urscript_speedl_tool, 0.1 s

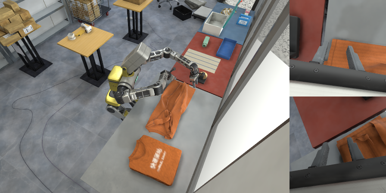R 301 1317 1252, 53 69 48, 67 0 -74, 45. L 507 1313 1144, 28 94 -19, -55 0 -84, 45. Base. Camera 1391, 1 80 60, 100 -1 0

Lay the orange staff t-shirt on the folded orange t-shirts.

speedl(in_tool([-0.008, 0.008, 0.021, 0.00, 0.00, 0.00]), a=5) # right
rq_move(150) # right
speedl(in_tool([-0.011, 0.001, 0.031, 0.00, 0.00, 0.00]), a=5) # left
rq_move(150) # left
set_base([0.000, 0.000, 0.00])
